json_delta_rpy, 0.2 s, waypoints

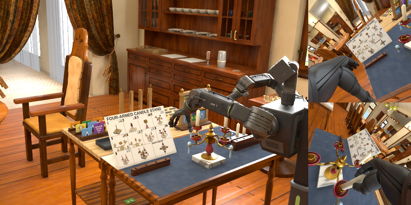R 415 -34 285, -1 0 -100, 79 61 0, 14, tips 13 26 104, 20 52 105, 5 54 104, -9 35 48, -18 35 44. L 341 455 333, 0 0 -100, -100 0 0, 81, tips 13 10 103, 18 -89 104, 3 -90 105, -11 -90 102, -24 -88 86. Base. Camera -666 1678 918, 67 -69 -28, -71 -70 3

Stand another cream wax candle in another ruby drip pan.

{"right": {"position": {"x": 0.9, "y": -0.4, "z": -0.5}, "rotation": {"roll": -0.6, "pitch": -1.2, "yaw": 0.0}, "grip": 0.00, "thumb": {"thumb_x": 0.1, "thumb_y": 6.8, "thumb_z": -1.8}, "index": {"index_x": -0.5, "index_y": -2.5, "index_z": -0.7}, "middle": {"middle_x": -0.1, "middle_y": -2.9, "middle_z": -0.4}, "ring": {"ring_x": -0.3, "ring_y": -0.6, "ring_z": 0.8}, "little": {"little_x": 0.3, "little_y": 0.0, "little_z": -0.1}}, "left": {"position": {"x": 0.2, "y": -0.1, "z": -0.1}}}
